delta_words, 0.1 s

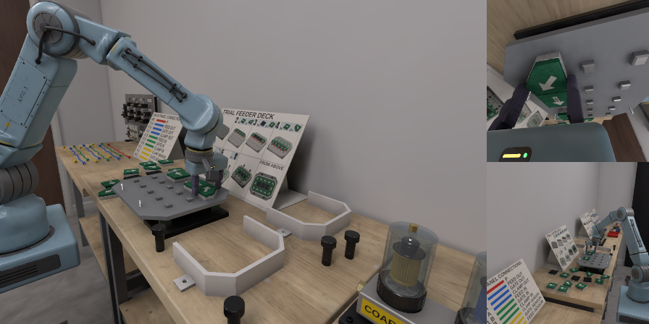R -115 237 608, -11 98 14, -76 1 -65, 60. Base. Camera 315, 1 26 97, 100 -2 0

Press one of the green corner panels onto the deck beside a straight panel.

R up 1 tipaway 0 open 9
